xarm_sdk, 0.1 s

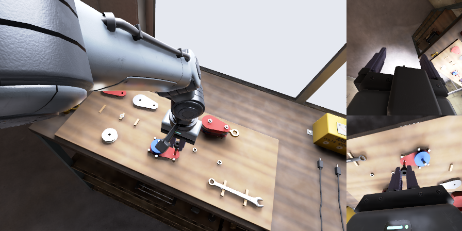R 178 -704 105, 0 0 -100, 42 91 0, 17. L 527 -7 349, 0 0 -100, 0 -100 0, 94. Camera -86 -631 632, 57 -10 -82, -5 -99 9
right.set_servo_cartesian([178.4, -704.0, 105.3, -179.8, 0.2, 155.0])
right.set_gripper_position(150)
left.set_servo_cartesian([527.0, -7.0, 349.4, 180.0, 0.0, 0.0])
left.set_gripper_position(850)

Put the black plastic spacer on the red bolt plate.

right.set_servo_cartesian([178.4, -704.0, 99.3, -179.8, 0.2, 155.0])
right.set_gripper_position(88)
